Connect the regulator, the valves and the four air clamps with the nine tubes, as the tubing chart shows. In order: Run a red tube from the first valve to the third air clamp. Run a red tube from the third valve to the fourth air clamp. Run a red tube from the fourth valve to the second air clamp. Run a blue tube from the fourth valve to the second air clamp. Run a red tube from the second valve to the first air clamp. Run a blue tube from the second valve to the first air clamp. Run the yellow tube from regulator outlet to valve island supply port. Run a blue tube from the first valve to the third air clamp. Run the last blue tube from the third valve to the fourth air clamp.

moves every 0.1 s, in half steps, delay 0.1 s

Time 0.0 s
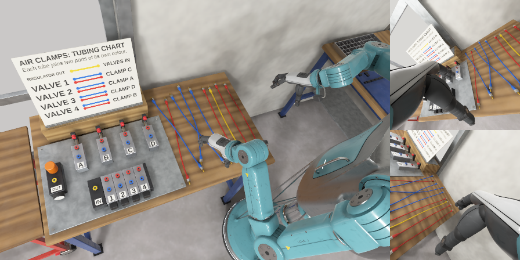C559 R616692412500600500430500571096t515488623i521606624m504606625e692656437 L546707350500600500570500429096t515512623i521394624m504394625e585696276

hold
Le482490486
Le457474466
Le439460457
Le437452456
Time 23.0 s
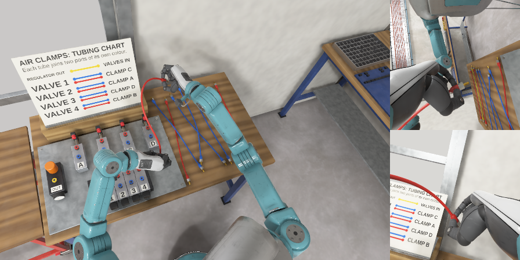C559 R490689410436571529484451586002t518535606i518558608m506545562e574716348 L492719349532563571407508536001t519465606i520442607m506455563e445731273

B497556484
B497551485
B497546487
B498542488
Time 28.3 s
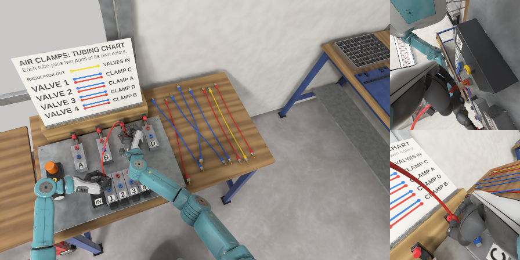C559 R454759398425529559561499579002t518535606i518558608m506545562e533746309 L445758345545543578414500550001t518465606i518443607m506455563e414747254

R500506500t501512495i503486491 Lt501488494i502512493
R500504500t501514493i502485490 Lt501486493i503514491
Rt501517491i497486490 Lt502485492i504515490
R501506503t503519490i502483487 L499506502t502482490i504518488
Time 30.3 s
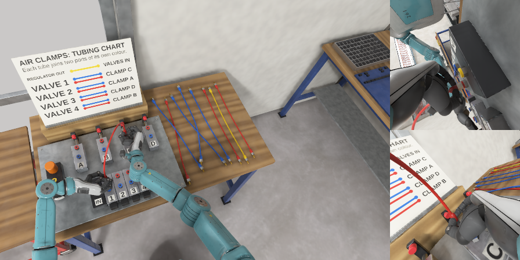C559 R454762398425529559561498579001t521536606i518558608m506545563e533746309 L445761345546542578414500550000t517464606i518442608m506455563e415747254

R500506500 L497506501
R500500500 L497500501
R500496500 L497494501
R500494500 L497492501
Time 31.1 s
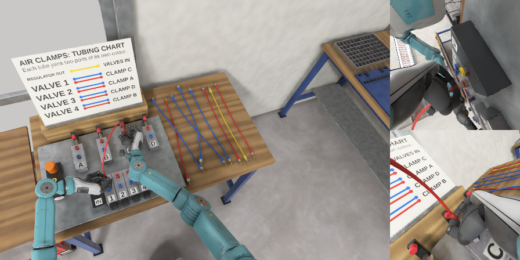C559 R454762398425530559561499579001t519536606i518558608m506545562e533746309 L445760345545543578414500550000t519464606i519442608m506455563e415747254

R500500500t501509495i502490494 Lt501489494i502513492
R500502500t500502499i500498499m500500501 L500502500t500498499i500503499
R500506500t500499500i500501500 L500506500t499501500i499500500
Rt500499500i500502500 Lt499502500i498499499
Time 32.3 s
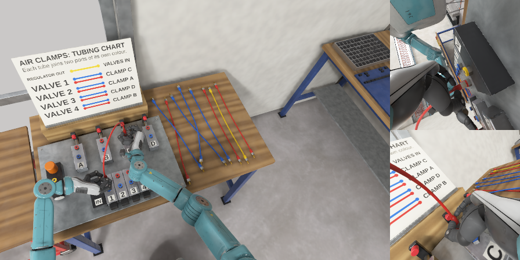C559 R456756396425530559561499579008t518530607i518563608m506543569e537747310 L443754342545543578413500550007t519469606i518437608m506457567e413747253

R532430474t500498500i500502500m500500505e548508516 L480430465t498503501i499498500m500500506
R535422471m500500502e547502518 L479422458t499503500m500500506
R531420471503496495500t499498500m500500502e542494519 L485426459498500499500
R519430476507488486500e535486520 L500444469493500501500m500500503
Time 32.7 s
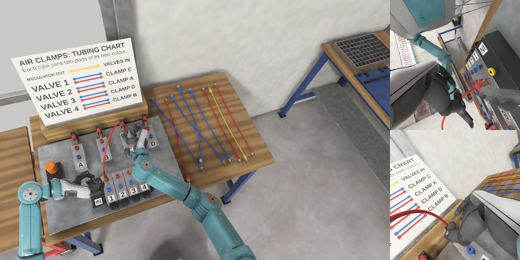C559 R463739390424531558560496580011t518528607i518565608m506543573e546748313 L440739334545544578413500550011t517471606i517435608m506457573e407744248

R506442483511482479500e531478523 L514460478487498503500
R500448487513480475500e528474524 L521466481487498503500
R496448487516478474500e526470524 L523470482487498503500
R494446486516478474500 L524470483487498503500e489482503
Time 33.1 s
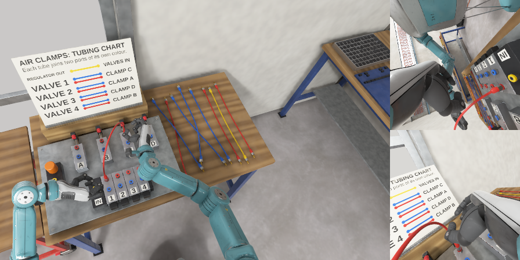C559 R463730387423539551547481586011t517528607i518565608m506543574e552743318 L443733330543551574412502548011t518472606i517435608m506457574e405741249

R497446485514478473500 L526468484487496504500e491478504
R498446486513478475500 L524468483487496504500
R496446487513478475500 L525468482487498503500
R494448486513478475500 L525470482487498503500
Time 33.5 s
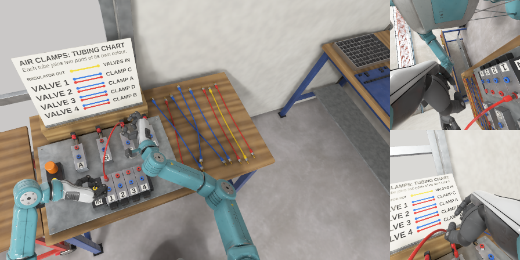C559 R462719383424548543528465589011t517528607i518565608m506543574e556734323 L449727326539560570411504546011t518472606i517435608m506457574e403737250

R496446487514478473500 L524470483487496503500
R497446485514478473500 L524470483487496504500
R497446485513478475500 L524470483487498504500
R495448484511478474500e512440515 L524468483487498503500
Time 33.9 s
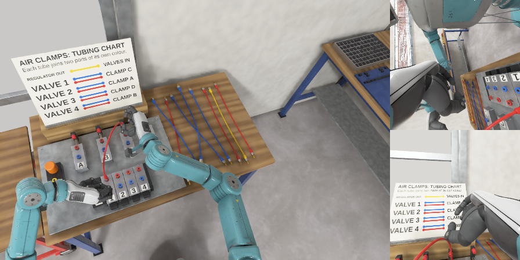C559 R461707380428560536503451587011t517528607i518565608m506543574e559724326 L454720322535568564410506542011t518472606i517435608m506457574e403732253

R496446487511478474500 L525470482487496503500
R496446487513478475500 L525470482487496504500
R496454487511482479500 L519474485489498503500
R497476492506490488500 L511486492
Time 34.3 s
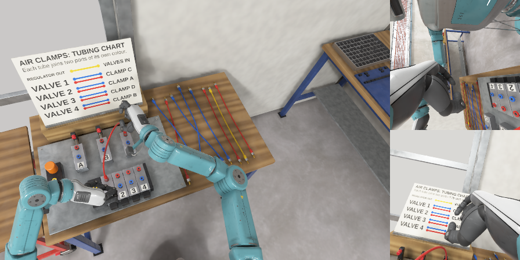C559 R461697377435569532483445582011t517528607i518565608m506543574e560713328 L459714319532574559408507540011t518472606i517435608m506457574e404727256

L504496497498500499500
R500500500
hold
hold
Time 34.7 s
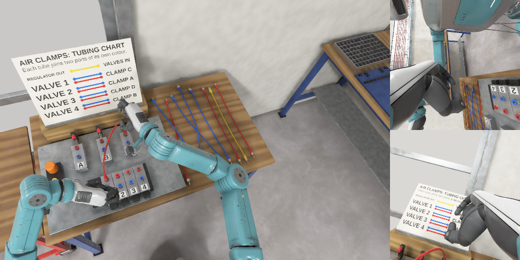C559 R460697376435569532482445582011t517528607i518565608m506543574e560712328 L459714318532574559409508540011t518472606i517435608m506457574e404727256

B501497501
B502491503
B503484505
B505477507
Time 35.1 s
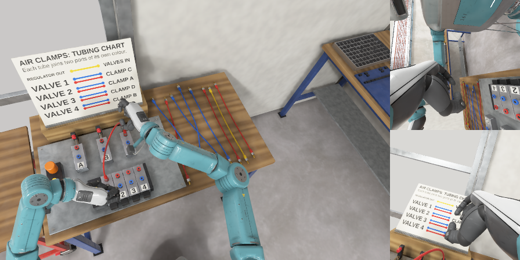C559 R463697379435569531481445582011t517528607i518565608m506543574e562712331 L462714321531574560408508539011t518472606i517435608m506457574e407727257

B506470510
B508463512
B509457514
B510452516
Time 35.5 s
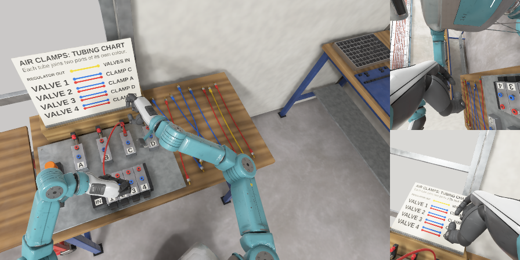C559 R469697385434569529478445581011t517528607i518565608m506543574e571712342 L470714327529574561407508536011t518472606i517435608m506457574e418727263

B511448518
B513444519
B514440520
B514436521
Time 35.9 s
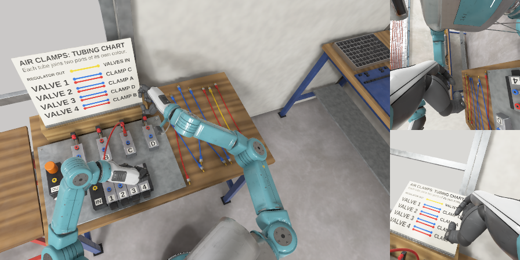C559 R479697397432569525473445579011t517528607i518565608m506543574e583712360 L483714339526574562405508530011t518472606i517435608m506457574e435727272

B515434522
B515432523
B515431523
B515431523
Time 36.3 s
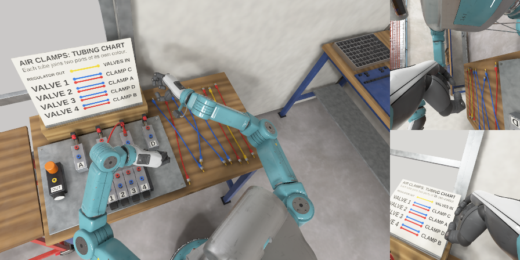C559 R491697413431569520468445577011t517528607i518565608m506543574e597712382 L499714355521574564403508523011t518472606i517435608m506457574e456727284

B516432523
B515433522
B514435521
R500500500 L500500500 B514438521
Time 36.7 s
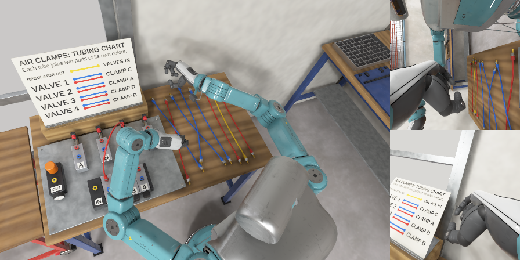C559 R501697429429569515463445575011t517528607i518565608m506543574e610712406 L513714372517574565402508517011t518472606i517435608m506457574e475727298

B513442520
B512446518
B511450516
B510456515
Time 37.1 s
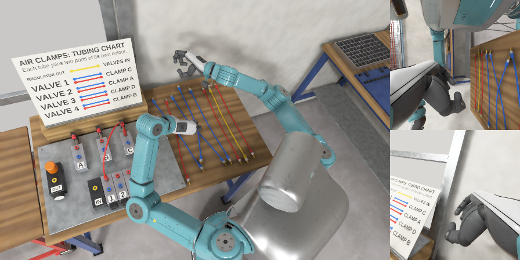C559 R509697444428569511458445573011t517528607i518565608m506543574e618712426 L525714388513574566401508510011t518472606i517435608m506457574e490727311

B508462513
B507468511
B505474509
B504480506
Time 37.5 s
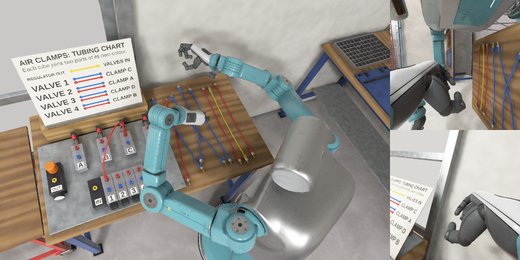C559 R513697451428569508456445571011t517528607i518565608m506543574e623712438 L530714396511574566401508508011t518472606i517435608m506457574e499727318

B502488504
B501495502
hold
hold
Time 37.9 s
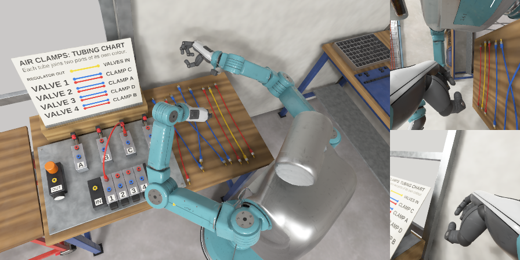C559 R513697452428569508455445571011t517528607i518565608m506543574e624712440 L531714397510574566401508507011t518472606i517435608m506457574e501727320

hold
hold
R520526510509490491500 L527518500487496500500
R536550521518482482500 L552538500474494498500
R548562529523478478500 L566546503470492498500
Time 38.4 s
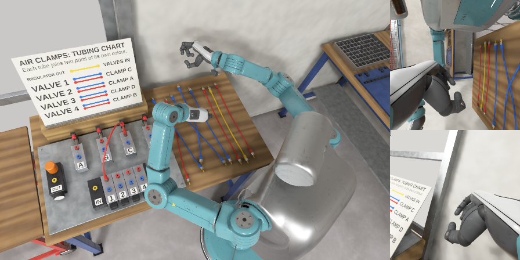C559 R517702455432573508448444564011t517528607i518565608m506543574e629713442 L537718397509580560400509504011t518472606i517435608m506457574e502727322

R546562528523476478500 L564548502470492498500
R544562525523476478500 L564548499470492498500
R545562526523478478500 L564548499469492500500
R545562526523478478500e554496510 L564546499467494499500
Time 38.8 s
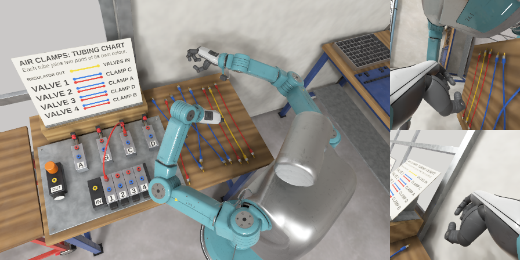C559 R527716460443581511429445544011t517528607i518565608m506543574e641715446 L550729396507591541401510495011t518472606i517435608m506457574e505729327

R545562526523476478500 L563546501468494497500
R544562527521476477500 L563548501470492498500
R544564527521478477500 L563548501470492498500
R544562525523478478500 L563548501470492498500
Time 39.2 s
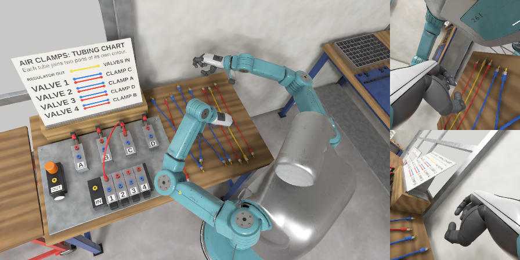C559 R537729466454588516415452523011t517528607i518565608m506543574e650714447 L564739396507598519401509488011t518472606i517435608m506457574e511731333

R546562524523476478500 L563548501470492498500
R545562526523476478500 L563548501470492498500
R545564526523478478500 L563548501470492498500
R544564525523478478500 L563550501470492498500
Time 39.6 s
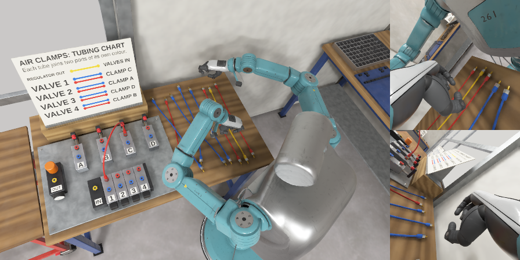C559 R547743472465590525407464500011t517528607i518565608m506543574e656716447 L577749395508600496402507480011t518472606i517435608m506457574e518735340

R546564524523478478500 L563550501470492498500
R546564524523476478500 L563550501470492498500e538510526
R545564526523476478500 L563550501470492498500e532496525
R544564525523478478500 L563550501470492498500e528486528
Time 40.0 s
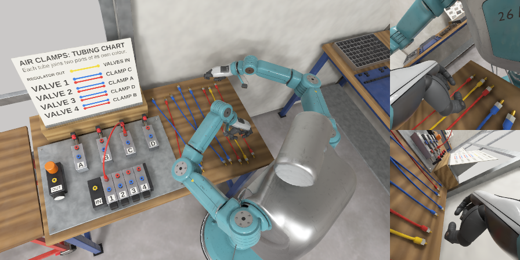C559 R556755476473591533404478482011t517528607i518565608m506543574e660718446 L589759394509597477403503474011t518472606i517435608m506457574e526736346

R544564523523478478500 L563550501470492498500e530484529
R546566524523478478500 L561550500470492498500e536486530
R544558525522478480500 L556548500472492497500e538488526
R527538514514486487500 L536530500483494498500
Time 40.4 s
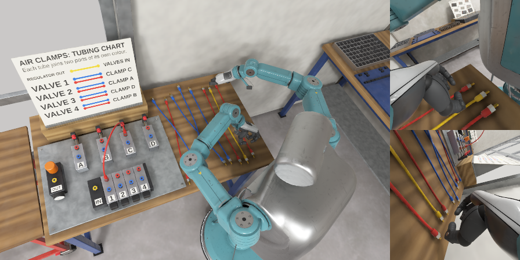C559 R566768482481588544407498465011t517528607i518565608m506543574e663720446 L602769393512589456405498469011t518472606i517435608m506457574e534733352

hold
R500500500501500498500
L500500500
hold
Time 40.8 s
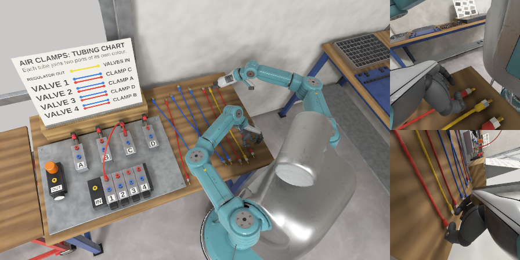C559 R569771483483587547408503461011t517528607i518565608m506543574e663721445 L605772393514586451406497467011t518472606i517435608m506457574e535733352

hold
hold
R498500499
hold
R498500499
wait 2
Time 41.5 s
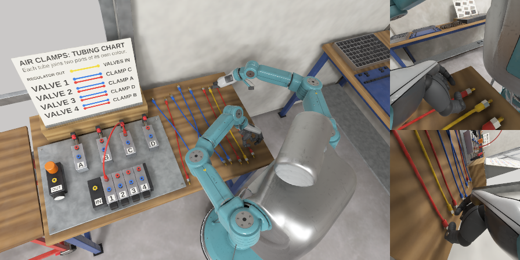C559 R568771483483587547408503461011t517528607i518565608m506543574e663721445 L605772393514586452406497467011t518472606i517435608m506457574e535733352

hold
R496516512 L505516489e493498496
R494532524 L511532479500498500500e488500494
R493536526 L511536479e488508492
R494530520500502500500 L510532485500498500500
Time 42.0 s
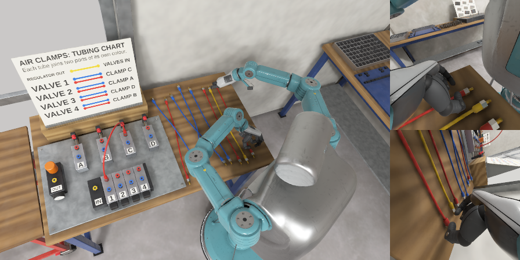C559 R567775486483587547408503461011t517528607i518565608m506543574e660723445 L607776391514586452406497467011t518472606i517435608m506457574e533734351

R497522510 L509526491
R501516503 L502518496
R500512500 L498512499
R500510500t500503500i500497500 L496508500t500497500i500503500
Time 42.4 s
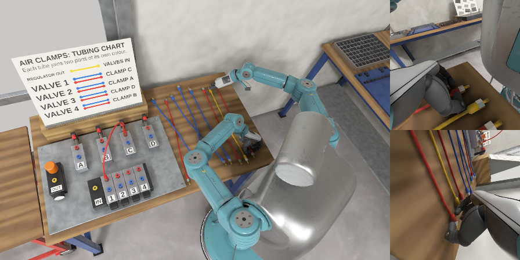C559 R567780488483587547408503462011t517528607i518565608m506543574e658725445 L608781389514587452406497466011t518472606i517435608m506457574e533736350

R500508500t500505500i500495500 L496506498t500495500i501505500
R500506500 L496506498
R500506500i500495500 L498506499i501505500
Rt500502500i500495500 Li500505500
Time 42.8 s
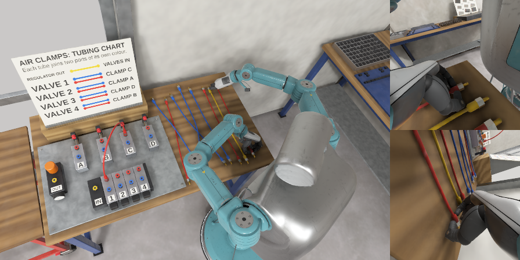C559 R567781488483587547408503461005t517532607i518561608m506543574e658725445 L608781389515587452406497466005t518467606i518439608m506457574e533737350

Lt500499500
Rt501500500i500500501 Lt500500499i500502499
Rt501505497i501494497m500501499 Lt501492495i502508495m500500498
R504504502t502513492i503487492m500500497 L497502501t502484491i503514491m500500497
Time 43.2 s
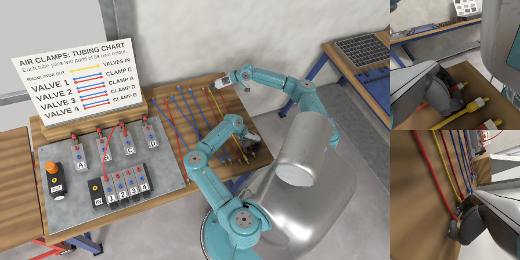C559 R566781488483587547408503461003t518533607i518559608m506543574e658725445 L608782389514587452406497466002t518467606i519442607m506457574e533737350

R504492500t502518488i504482488 L497488501t502481489i503518489m500500497
R504476497t502517490m500500497e507482504 L498474504t502483491i503516491m500500497
R502466496i502483490m500500497e507478504 L500464504t502488494i502513493m500500497
R502466496t502512495i502487493m500500497 L499466502t501492497i501509496m500500497
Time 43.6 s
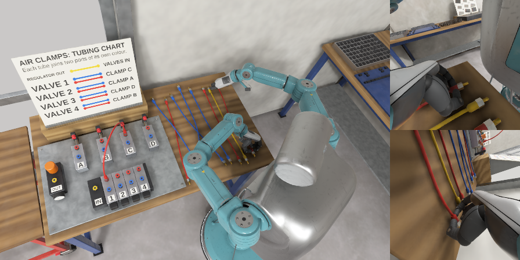C559 R567777488483587547408503461000t518535605i519558607m506543570e659723445 L607778389514587452406497466000t517465605i519443607m506457570e533734351

R501478498t501508496i502490495m500500497 L499478502t501493497i501508496m500500497
Rt501507497i502491496m500500497 Li501508496m500500497
Ri502491495m500500497 Lm500500497
Rm500500497
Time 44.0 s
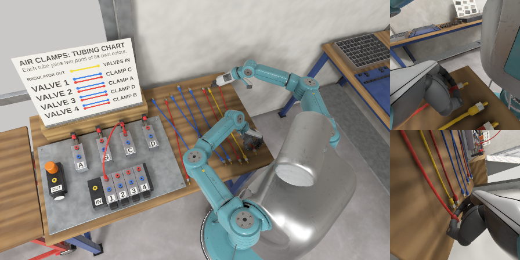C559 R567774487483587547408503461001t518535606i519558608m506543567e660721446 L607774389514586452406497466001t517465606i518443607m506457566e532733351

Lm500500497
R496488495496504503500 L493488501505500503500
R484458487490512511500m500501498 L474458502518498509500
R473434479482520518500 L454432501528496515500m500498499e442434486
